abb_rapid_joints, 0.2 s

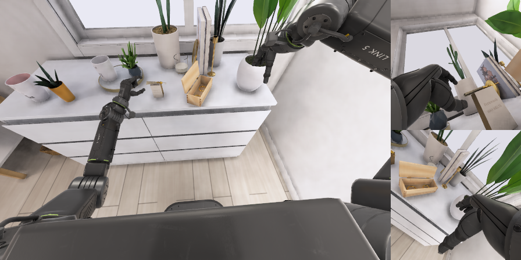R joints 108 64 -87 116 -104 81 -127, 510 -250 235, 0 0 -100, 100 0 0, 81, tips 13 -10 103, 18 89 104, 3 90 105, -11 90 102, -24 88 86. L joints 24 22 -8 77 -44 28 87, 669 210 93, 76 -58 -31, -37 1 -93, 27, tips 13 -12 105, 13 -67 106, 5 -36 63, -9 -34 56, -18 -33 50. Torso joints 605. Camera 124 -6 483, 56 -4 -83, -7 -100 0
T_ROB_R: MoveAbsJ [107.6,64.0,-86.6,115.7,-103.8,81.2,-127.3], vmax, fine, tool0;
T_ROB_R: g_MoveTo 80.6;
T_ROB_R: Set_thumb [12.5,-10.3,103.3];
T_ROB_R: Set_index [17.8,89.0,104.3];
T_ROB_R: Set_middle [3.3,89.6,105.3];
T_ROB_R: Set_ring [-10.6,89.9,102.2];
T_ROB_R: Set_little [-23.7,87.8,85.8];
T_ROB_L: MoveAbsJ [24.1,22.1,-7.7,77.0,-44.4,28.0,87.3], vmax, fine, tool0;
T_ROB_L: g_MoveTo 26.6;
T_ROB_L: Set_thumb [13.0,-12.5,104.9];
T_ROB_L: Set_index [13.0,-67.0,105.7];
T_ROB_L: Set_middle [5.0,-36.3,62.6];
T_ROB_L: Set_ring [-8.5,-33.6,55.8];
T_ROB_L: Set_little [-18.2,-32.9,50.2];
Set_torso [605.1];

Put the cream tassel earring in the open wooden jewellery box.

T_ROB_L: MoveAbsJ [25.9,20.2,-8.3,74.5,-44.7,28.2,85.8], vmax, fine, tool0;
T_ROB_L: g_MoveTo 18.5;
T_ROB_L: Set_thumb [13.0,-18.2,104.9];
T_ROB_L: Set_index [13.0,-62.1,105.7];
T_ROB_L: Set_middle [5.0,-36.3,63.1];
T_ROB_L: Set_ring [-8.6,-34.4,55.4];
T_ROB_L: Set_little [-17.8,-32.9,50.9];
